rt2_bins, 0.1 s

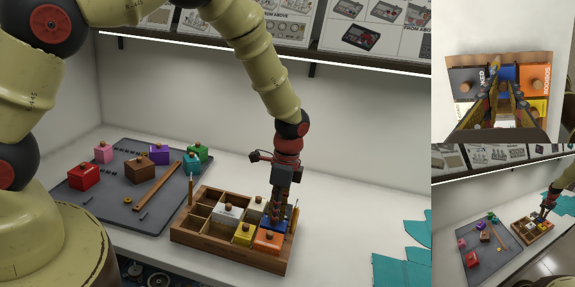R 614 -161 959, 0 0 -100, -91 -42 0, 18. Base. Camera -55 -549 1545, 65 61 -45, 71 -70 6

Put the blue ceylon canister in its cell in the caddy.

0 128 128 128 128 128 128 190 128 128 128
